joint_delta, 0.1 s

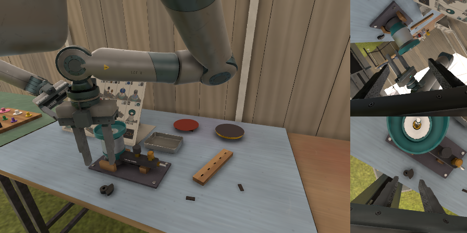R joints 55 9 -116 139 -136 98 110, 193 -22 115, 0 0 -100, 42 -91 0, 54. L joints 32 68 -83 109 156 -49 -152, 315 179 190, -17 -97 -19, 88 -24 42, 103. Torso joints 936. Base. Camera -105 -379 431, 83 36 -42, 39 -92 -2

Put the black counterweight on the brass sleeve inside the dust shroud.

R465520458427433439466500 L500499500499500499499500
